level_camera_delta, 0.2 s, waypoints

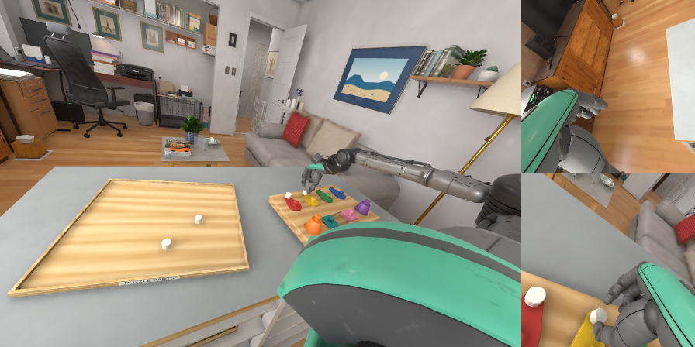R 265 342 587, -1 100 1, -29 -1 96, 14, tips 15 26 124, 15 67 125, 6 43 71, -10 41 63, -22 40 56. L -391 29 -84, 0 100 0, 81 0 -58, 96, tips 15 12 123, 21 -106 124, 4 -106 125, -13 -107 122, -28 -104 102. Base. Head -55 20. Camera 415, 10 47 87, 98 -21 0

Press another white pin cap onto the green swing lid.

R373480458500500499499t500500500i500499500m500500503r500500503l500500502 L500500500500500500500 B500501500
